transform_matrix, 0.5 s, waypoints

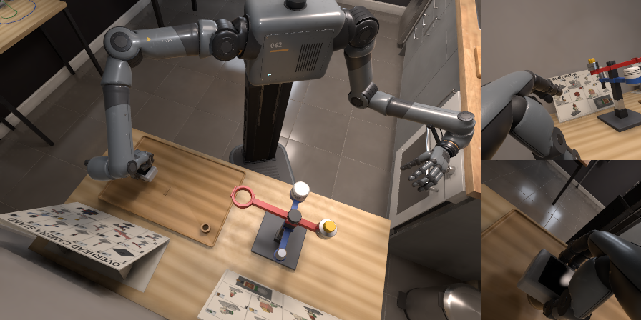R 280 -582 121, 0 0 -100, -83 56 0, 50, tips 16 13 124, 26 79 125, 6 79 124, -13 42 56. L 494 352 208, 15 -73 -67, -68 41 -60, 96, tips 17 13 122, 29 -106 123, 6 -107 125, -18 -107 121. Base. Camera 795 -291 976, -50 9 -86, 16 99 1
right matrix: -0.560 -0.828 0.000 0.280 -0.828 0.560 -0.001 -0.582 0.001 0.000 -1.000 0.121; gripper: 0.050; thumb: 0.016 0.013 0.124; index: 0.026 0.079 0.125; middle: 0.006 0.079 0.124; ring: -0.013 0.042 0.056
left matrix: -0.717 -0.681 0.147 0.494 -0.543 0.414 -0.731 0.352 0.437 -0.604 -0.667 0.208; gripper: 0.096; thumb: 0.017 0.013 0.122; index: 0.029 -0.106 0.123; middle: 0.006 -0.107 0.125; ring: -0.018 -0.107 0.121
base: 0.000 0.000 0.000

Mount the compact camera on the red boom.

right matrix: -0.807 -0.591 -0.001 0.326 -0.591 0.807 -0.010 -0.512 0.006 -0.007 -1.000 0.196; gripper: 0.035; thumb: 0.020 0.043 0.118; index: 0.026 0.064 0.123; middle: 0.006 0.064 0.120; ring: -0.014 0.043 0.056
left matrix: -0.718 -0.681 0.147 0.494 -0.542 0.414 -0.731 0.353 0.437 -0.605 -0.666 0.208
